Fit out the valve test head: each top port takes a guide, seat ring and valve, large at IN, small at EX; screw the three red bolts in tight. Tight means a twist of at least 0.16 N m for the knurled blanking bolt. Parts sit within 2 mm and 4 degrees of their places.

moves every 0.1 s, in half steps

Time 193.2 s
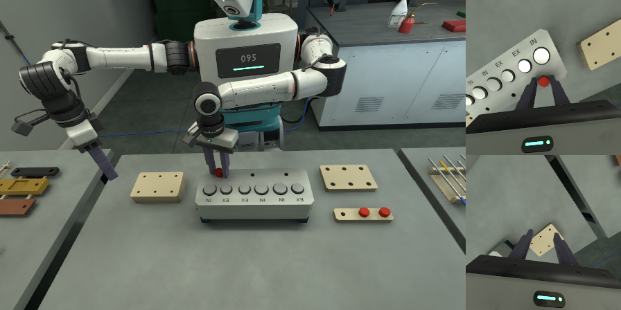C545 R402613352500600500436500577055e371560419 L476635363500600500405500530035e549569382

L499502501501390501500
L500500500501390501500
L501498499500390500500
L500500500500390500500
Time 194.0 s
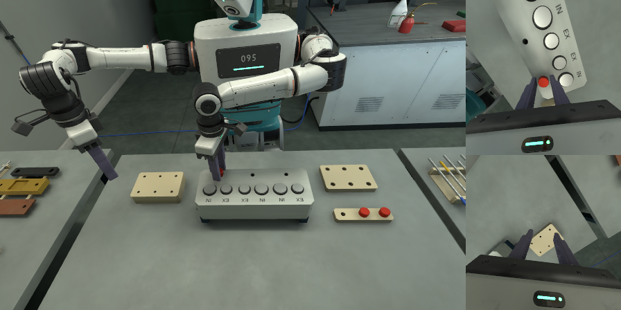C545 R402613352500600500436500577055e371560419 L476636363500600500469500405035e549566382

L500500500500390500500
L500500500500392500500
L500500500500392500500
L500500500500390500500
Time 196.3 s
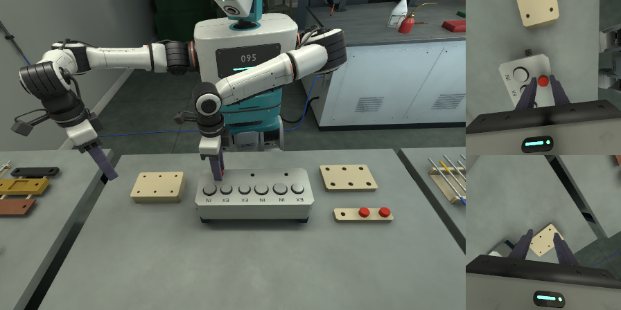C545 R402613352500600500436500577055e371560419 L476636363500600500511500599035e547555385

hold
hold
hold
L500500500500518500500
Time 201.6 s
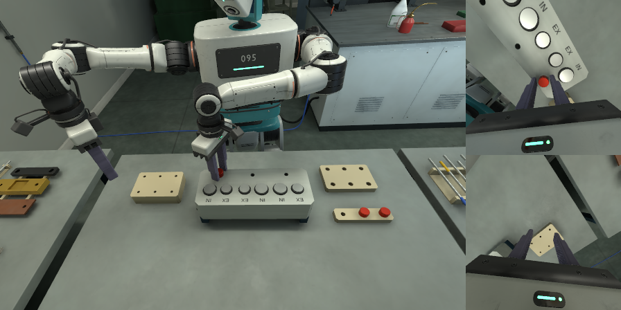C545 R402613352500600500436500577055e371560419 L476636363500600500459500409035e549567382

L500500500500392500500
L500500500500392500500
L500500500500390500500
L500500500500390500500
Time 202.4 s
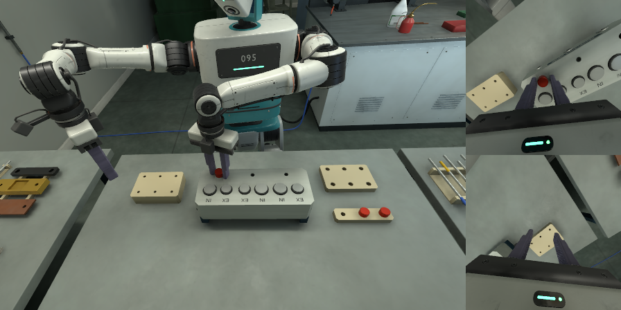C545 R402613352500600500436500577055e371560419 L476636363500600500595500468035e549563382

L500498500500390500500
L500500500499390499500e497480505
L500502500499390499500
L500500500500390500500
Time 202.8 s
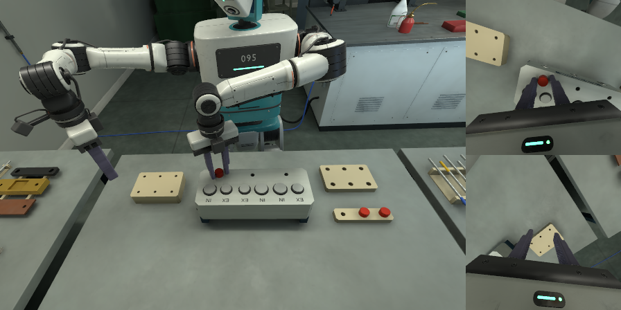C545 R402613352500600500436500577055e371560419 L476636363500600500587500549035e548559383

L500500500501390501500
L501500499500392500500
L500500500500394500500
L499498501500428500500
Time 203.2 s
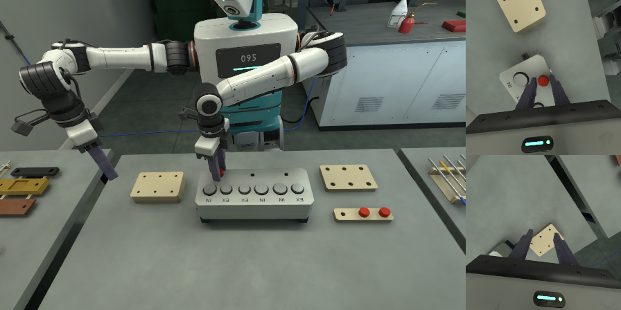C545 R402613352500600500436500577055e371560419 L476636363500600500524500597035e547556384

L501500501500472500500
L500500500
L500500500500500500500
hold
L500500500500500500465
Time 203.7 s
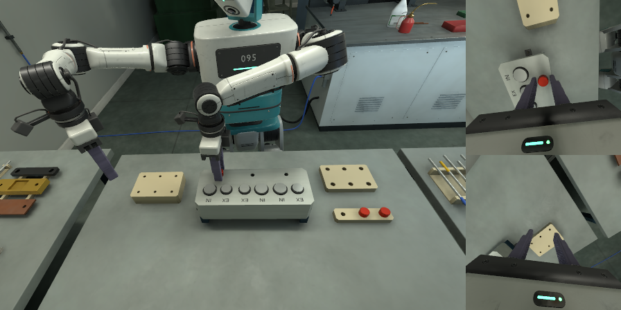C545 R402613352500600500436500577055e371560419 L476636363500600500511500599035e547555384

hold
hold
hold
hold
hold
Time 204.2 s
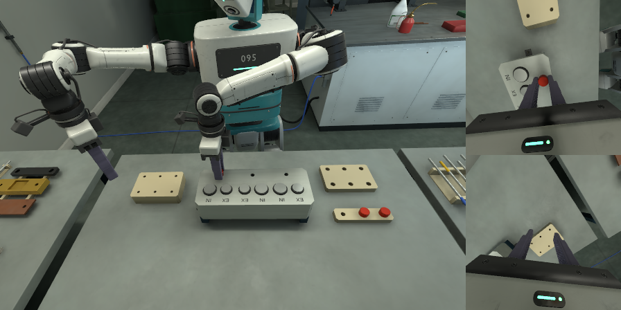C545 R402613352500600500436500577055e371560419 L476636363500600500511500599025e547555384

L500500500500504500500
L500500500500538500500
L500500500500580500500
L500500500500604500500
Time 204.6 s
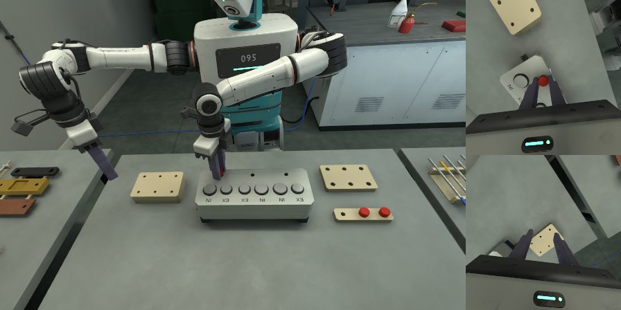C545 R402613352500600500436500577055e371560419 L476636363500600500549500587025e548557384

L500500500500610500500
L501500501500610500500
L501500501500610500500
L501500501500610500500
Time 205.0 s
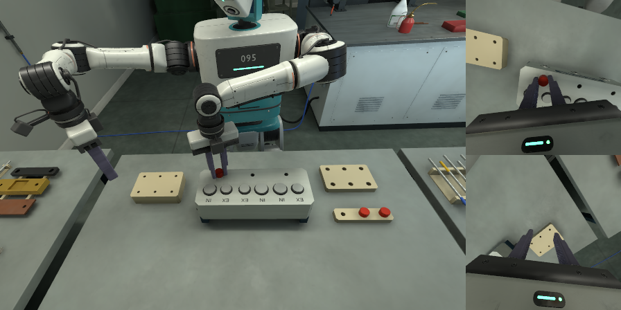C545 R402613352500600500436500577055e371560419 L476636363500600500595500532025e548560383

L501500501500610500500
L501500501500610500500
L503500503500610500500
L503500503500610500500
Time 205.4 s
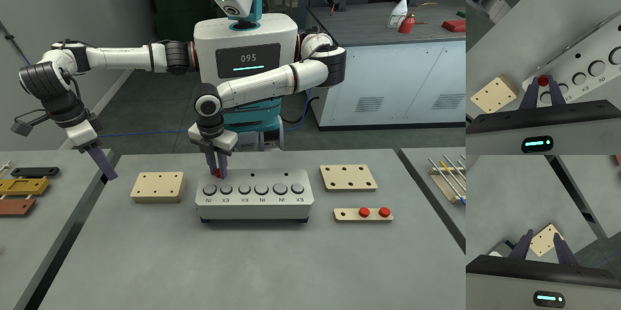C545 R402613352500600500436500577055e371560419 L476636363500600500582500443025e549563382

L504500502500610500500
L504500502500610500500
L504500502500610500500
L504500502500610500500
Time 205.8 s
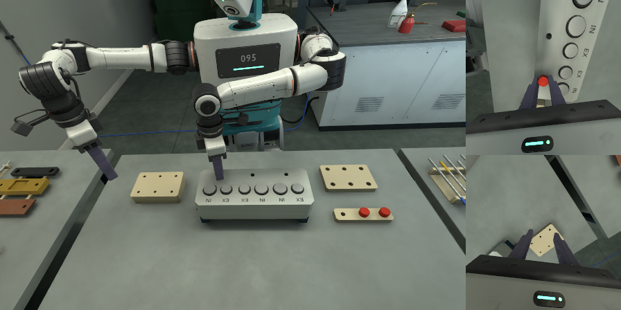C545 R402613352500600500436500577055e371560419 L476636363500600500512500401025e549565382

L506500500500610500500
L506500500500610500500
L504500499500608500500
L504500499500608500500
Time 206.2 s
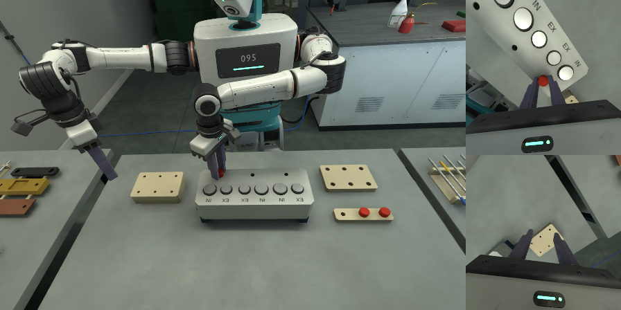C545 R402613352500600500436500577055e371560419 L476636363500600500435500424025e549567382

L504500499500610500500
L504500499500610500500
L503500497500610500500
L503500497500610500500
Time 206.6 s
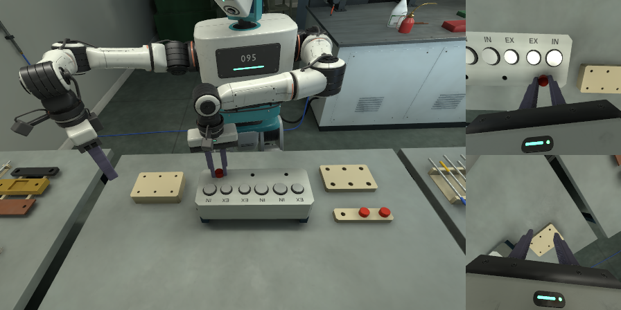C545 R402613352500600500436500577055e371560419 L476636363500600500400500497025e549569382

L503500497500610500500
L503500497500610500500
L501500499500610500500
L501500499500610500500
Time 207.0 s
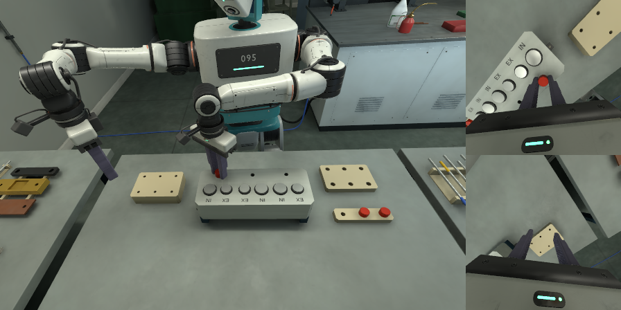C545 R402613352500600500436500577055e371560419 L476636363500600500430500572025e549570381

L501500499500606500500
L501500499500572500500
L500500500500528500500
hold
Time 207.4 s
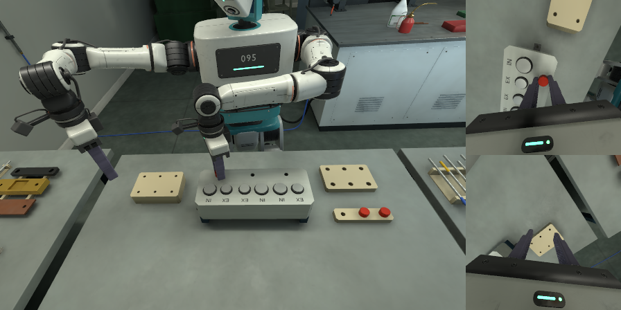C545 R402613352500600500436500577055e371560419 L476636363500600500466500594025e549570381

hold
hold
hold
hold
hold
L500500500500500500510
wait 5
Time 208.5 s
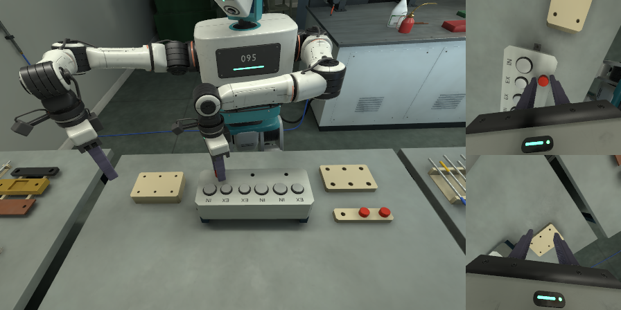C545 R402613352500600500436500577055e371560419 L476636363500600500466500594035e549570381

L500500500500484500500
L500500500500444500500
L500500500500410500500
L500500500500398500500
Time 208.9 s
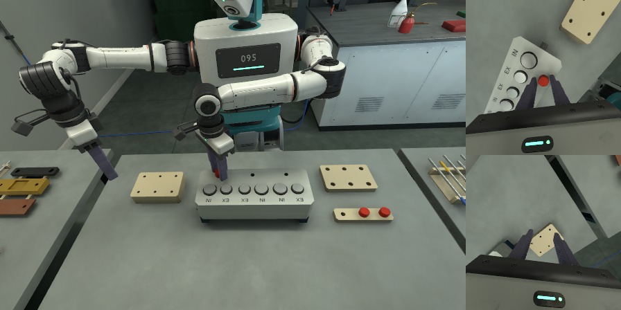C545 R402613352500600500436500577055e371560419 L476636363500600500434500575035e549570381

L500500500500396500500
L500500500500394500500
L500500500500394500500
L500500500500396500500
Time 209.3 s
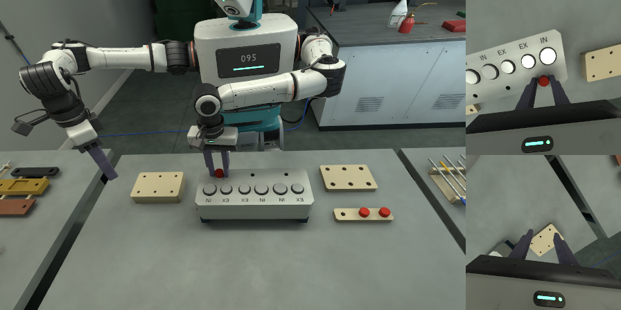C545 R402613352500600500436500577055e371560419 L476636363500600500400500505035e549569382

L500500500500396500500
L500500500500396500500
L500500500500396500500
L500500500499396501500
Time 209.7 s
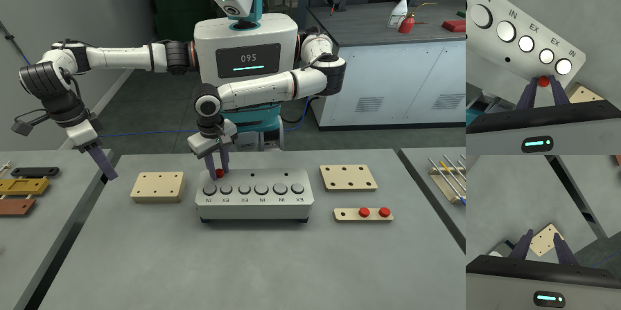C545 R402613352500600500436500577055e371560419 L476636363500600500426501433035e549568382

L500500500499396501500
L500498500500396500500e499488501
L500498500500394500500
L499500501500394500500
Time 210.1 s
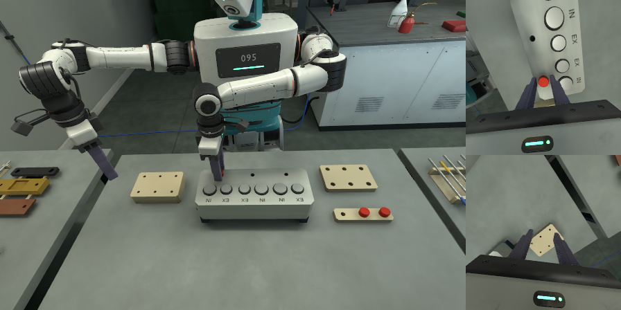C545 R402613352500600500436500577055e371559419 L476636363500600500496500400035e549566382

L501502501500396500500
L500500500500396500500
L500500500500396500500
L500500500500396500500
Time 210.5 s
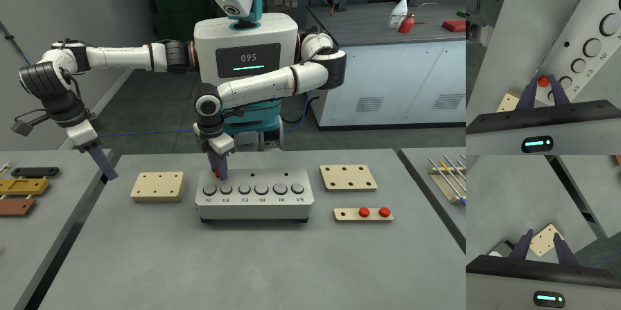C545 R402613352500600500436500577055e371559419 L476636363500600500569500427035e549564382

L500500500500396500500
L500500500500396500500
L500500500500396500500e498482504
L500500500500394500500
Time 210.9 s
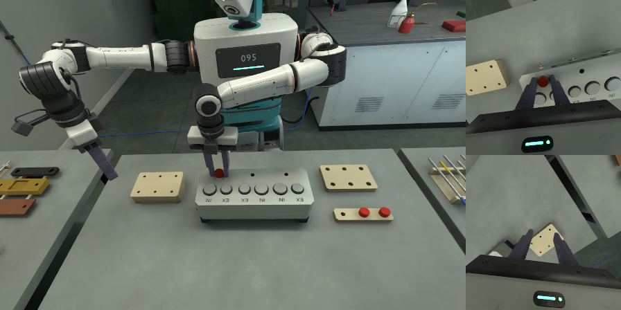C545 R402613352500600500436500577055e371560419 L476636363500600501600500498035e549562383

L500500500500394500500
L500498500500396500500
L500500500500396500500
L500500500499396499500
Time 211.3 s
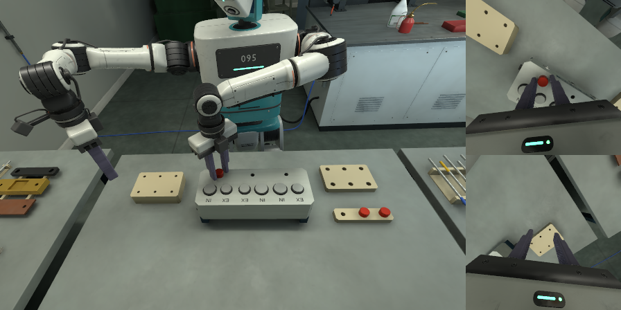C545 R402613352500600500436500577055e371560419 L476636363499600500571500570035e548558383

L500500500499412499500
L500500500500452500500
hold
hold
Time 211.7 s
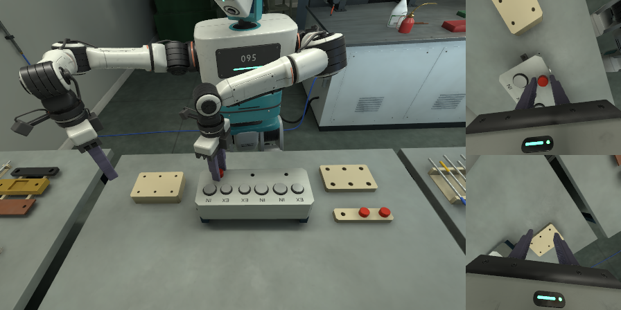C545 R402613352500600500436500577055e371560419 L476636363500600500538500593035e548557384

hold
L500500500500500500465
hold
hold
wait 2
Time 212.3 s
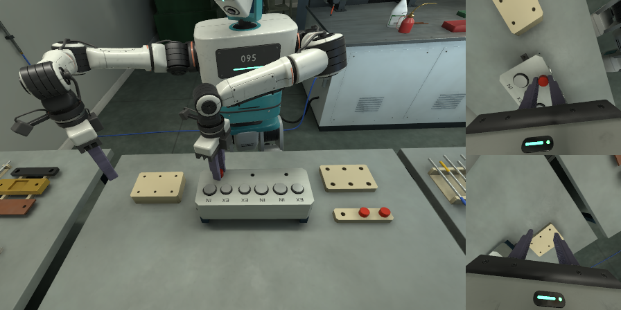C545 R402613352500600500436500577055e371560419 L476636363500600500538500593025e548557384

hold
L500500503501518499500
L500500503501560499500
L500500503500594500500
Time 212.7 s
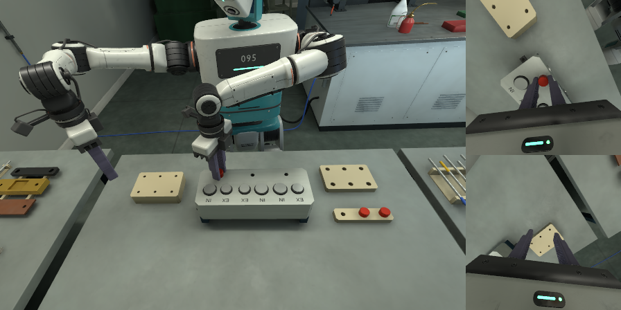C545 R402613352500600500436500577055e371560419 L476636363500600500555500583025e548558384

L500500503500608500500
L500500503501610499500
L501500504501610499500
L501500504501610499500
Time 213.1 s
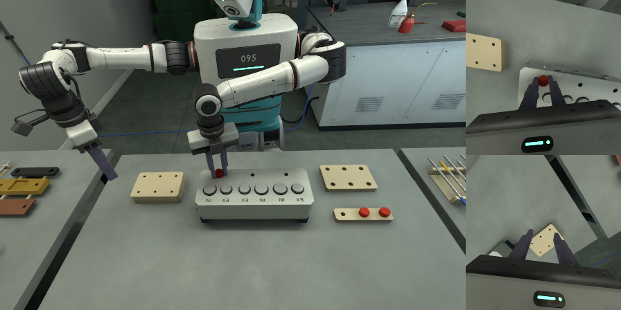C545 R402613352500600500436500577055e371560419 L476636363500600500598500517025e548561383

L503500503501610499500
L503500503501610499500
L503500503501610499500
L503500503500610500500
